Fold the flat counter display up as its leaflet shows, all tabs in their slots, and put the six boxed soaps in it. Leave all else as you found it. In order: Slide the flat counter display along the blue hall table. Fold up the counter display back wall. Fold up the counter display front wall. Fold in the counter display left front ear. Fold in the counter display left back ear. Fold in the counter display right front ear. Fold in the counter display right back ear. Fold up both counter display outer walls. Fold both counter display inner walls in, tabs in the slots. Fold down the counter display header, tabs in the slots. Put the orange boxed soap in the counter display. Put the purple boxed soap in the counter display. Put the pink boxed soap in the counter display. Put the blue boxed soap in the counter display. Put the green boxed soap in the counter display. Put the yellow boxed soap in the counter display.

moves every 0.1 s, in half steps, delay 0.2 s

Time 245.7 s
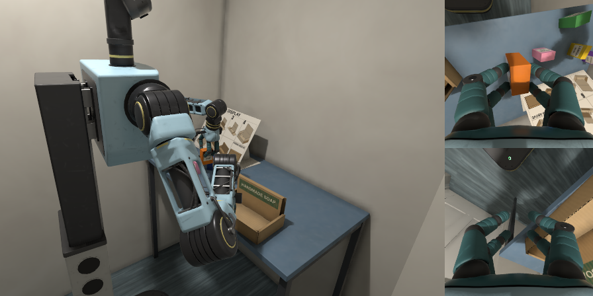C524 R512649426507600498521501598028t519478631i519522631m481522631r481478631e499597351 L492622518487595528458470586026t519520630i519478631m481479631r481521630e430574541

L592494357500590500500e613446427
L587522364500590500500e595478418
L577544379498588499500
L566558399499584497500
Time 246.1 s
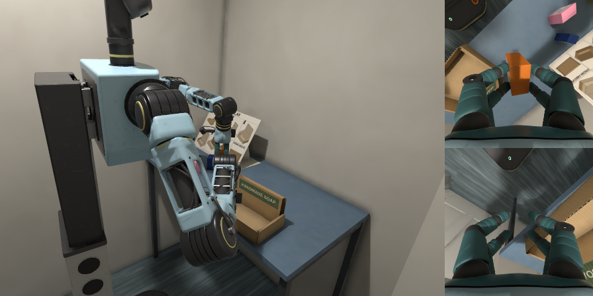C524 R512649426507600498521501598028t519478631i519522631m481522631r481478631e499597351 L507616496501595531505469595026t519520630i519478631m481479631r481521630e451560534

L552564417499580497500e530528447
L541564436497574497500
L526560454497568497500
L515546471499552497500
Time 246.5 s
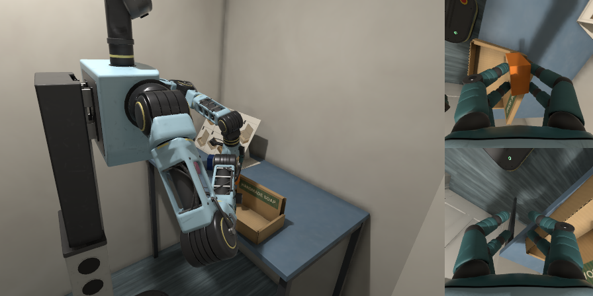C524 R512649426507600498521501598028t519478631i519522631m481522631r481478631e499597351 L519626479514595527548469582026t519520630i519478631m481479631r481521630e461561522

L505528487499532497500
hold
hold
hold
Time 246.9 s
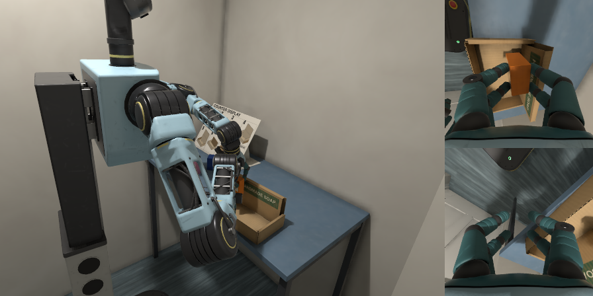C524 R512649426507600498521501598028t519478631i519522631m481522631r481478631e499597351 L522633475521595522568470567026t519520630i519478631m481479631r481521630e462564519

hold
L500526500
L500552500
L498572499
L496576499
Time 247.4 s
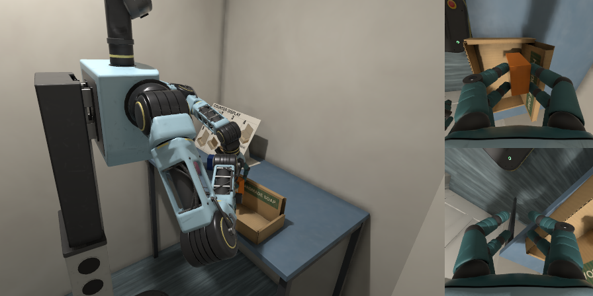C524 R512649426506600498521501598028t519478631i519522631m481522631r481478631e499597351 L522634475522595521569470566026t519520630i519478631m481479631r481521630e461565519

L496568499501502498500
L496556499i500518493
L496540499
L498526499t500493498i500514495m500514495r500488496
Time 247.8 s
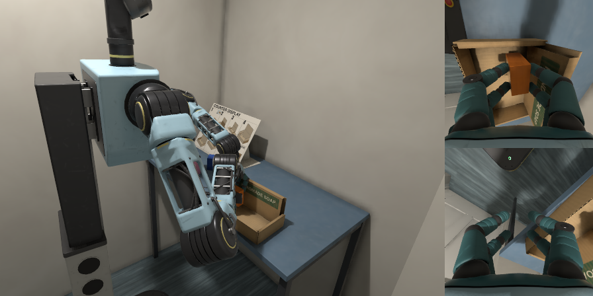C524 R512649426506600498521501598028t519478631i519522631m481522631r481478631e499597351 L522646474522595521569470566026t519520630i519478631m481479631r481521630e461571516

L497516501t500498500i500505499m500505499r500496499
Lt500501500i500499500m500499500r500501500
Lt500503500i500497500m500497500r500503500
Lt500505500i500495500m500495500r500505500
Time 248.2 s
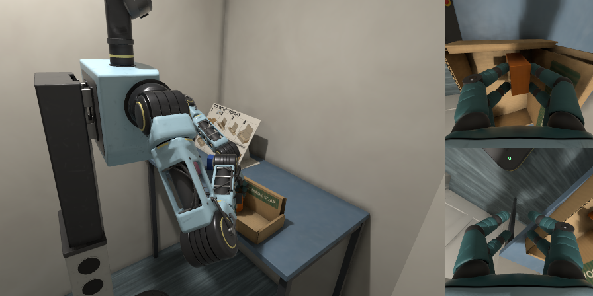C524 R512649426506600498521501598028t519478631i519522631m481522631r481478631e499597351 L522652474522595521569469565027t519521630i519478631m481478631r481521631e461573514

Lt500506500i500493500m500493500r500506500
Lt500505500i500495500m500495500
hold
Li500499500
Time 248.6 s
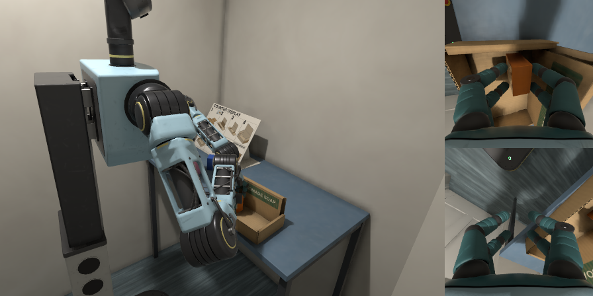C524 R512649426506600498521501598028t519478631i519522631m481522631r481478631e499597351 L522653474522595521569469565036t519526631i519474631m481474631r481526631e460574514

hold
hold
R504496489 L492474504
R512494474 L485452511500498500500t500501500i500499500m500499500r500501500
R523492451 L464440534498490499500
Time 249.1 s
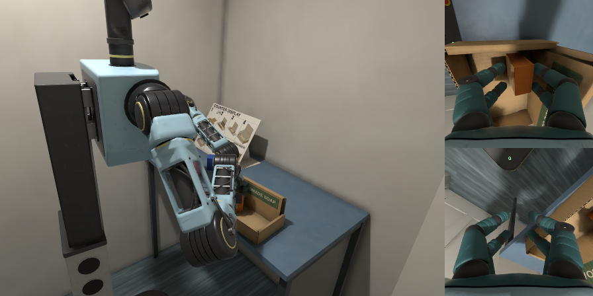C524 R512649426506600498521501598028t519478631i519522631m481522631r481478631e499597351 L522653474522595521569469565042t519529631i519471631m481471631r481529631e460574514

R532490431 L440444557497480497500t500502500i500498500m500498500r500502500
R543488414 L414448581495470496500
R549488403 L396452600496464494500t500503500i500497500m500497500r500503500e414470605
R549486403 L386458617496458494500
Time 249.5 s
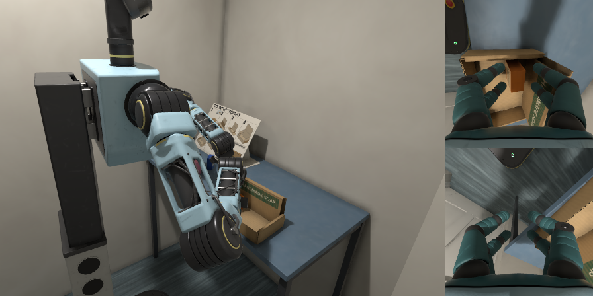C524 R516647417506600498521500598028t519478631i519522631m481522631r481478631e500592345 L516644480522595522564469570044t519530631i519470631m481470631r481530631e457570522

R545486408 L383462629496456494500t500503500i500497500m500497500r500503500
R535488428 L386470639496452494500
R526490448 L390476647496450494500
R516494470 L396484653496448492500
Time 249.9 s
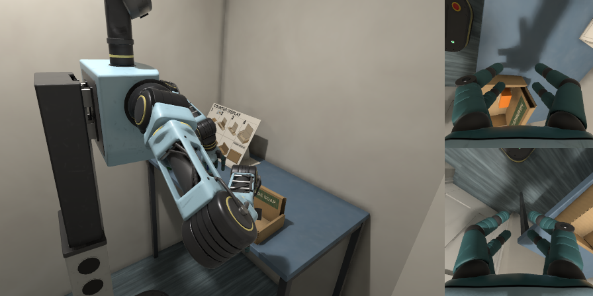C524 R525646402506600498521500598028t519478631i519522631m481522631r481478631e503574332 L498637499521595524545469584049t519533631i519467631m481467631r481532631e440565539

L401488657499446491500
R500498494 L406492661499444491500
L409494663501442492500
L413498664502442490500
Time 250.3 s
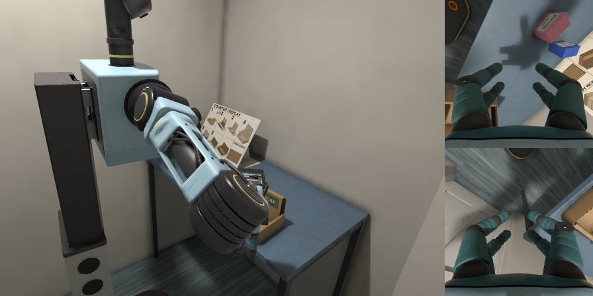C524 R528645397506600498521500598028t519478631i519522631m481522631r481478631e506563328 L481634524519594527517469594051t519534631i519467631m481467631r481533631e414560550

L417500665502442488500
L421502667504442489500
L425504666504444489500
L431508668506444489500
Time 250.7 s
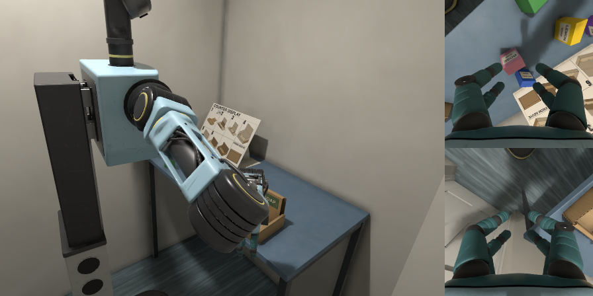C524 R528645397507600498521500598028t519478631i519522631m481522631r481478631e506563328 L467634551514593533484470594051t519534631i519467631m481467631r481533631e392554550

L439512669506446489500
L447516670508446490500
L457520666507448492500e525506507
L469522657507450492500e548508514
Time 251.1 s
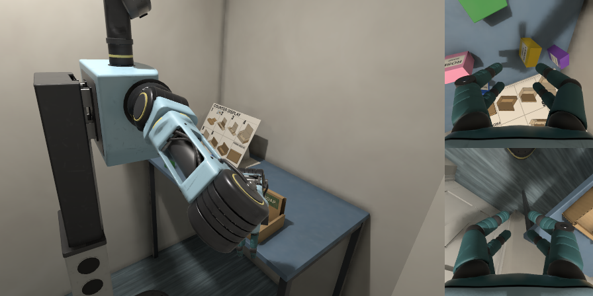C524 R528645397507600498521500598028t519478631i519522631m481522631r481478631e506563328 L456636579509592538454470583051t519534631i519467631m481467631r481533631e383551548

L479522642509454493500e559518513
L485522625509456493500e564524511
L489524605508460495500e569528509
L494526579508462495500
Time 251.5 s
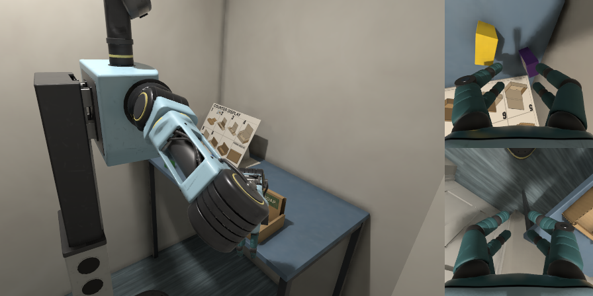C524 R528645397507600498521501598028t519478631i519522631m481522631r481478631e506563328 L450640605501590543431470566051t519534631i519467631m481467631r481533631e389552549

L497528554508466496500
L500522530507478498500
L500512511504488500500
hold
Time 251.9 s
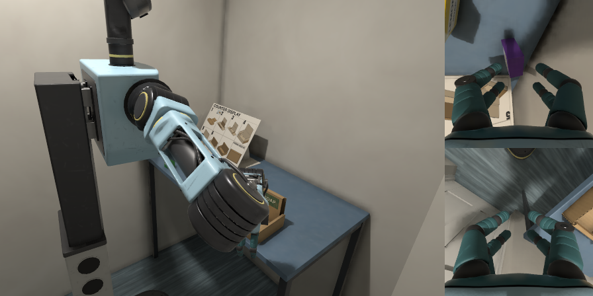C524 R528645397507600498521501598028t519478631i519522631m481522631r481478631e506563328 L448644619494589545418470548051t519534631i519467631m481467631r481533631e400557550

hold
hold
L501500498
hold
